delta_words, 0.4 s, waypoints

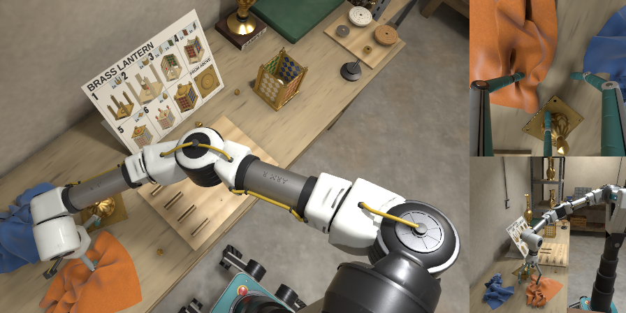R -357 1007 111, -16 98 8, -55 -16 82, 112, tips 0 -63 199, 53 31 200, -55 32 200. Base. Camera 1808, 8 93 37, 100 -9 0

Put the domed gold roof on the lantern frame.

R right 1 down 8 away 8 tipaway 2 tipleft 1 open 7t500488501i500500500m501500500 B500500500
